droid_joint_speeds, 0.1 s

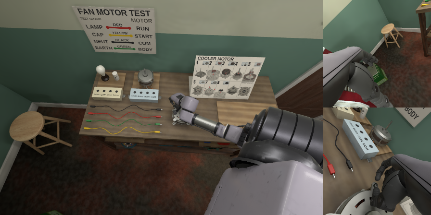R joints -19 21 91 -5 -42 45, 351 -452 75, -1 0 -100, 87 -49 -1, 7, tips 15 30 108, 22 62 110, 5 44 73, -11 40 66, -27 38 59. L joints -52 49 123 -4 -37 59, 265 415 198, 0 0 -100, -99 -14 0, 96, tips 15 12 123, 26 -105 124, 5 -106 125, -16 -106 122, -40 -102 103. Torso joints 662. Base. Head -57 65. Camera 193 -51 953, 23 -35 -91, -84 -54 0

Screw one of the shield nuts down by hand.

[-0.02, 0.49, 0.07, 2.01, 0.25, -2.54, 0.92, 0.000, 0.000, 0.000, 0.000, 0.000, 0.000, 0.000, 0.000, 0.000, 0.000, 0.000, 0.000, 0.000, 0.000, 0.000, 0.00, -0.01, 0.00, 0.00, 0.00, 0.00, 0.00, 0.000, 0.000, 0.000, 0.000, 0.000, 0.000, 0.000, 0.000, 0.000, 0.000, 0.000, 0.000, 0.000, 0.000, 0.000, 0.000, 0.000, 0.000, 0.00, 0.00, 0.00]
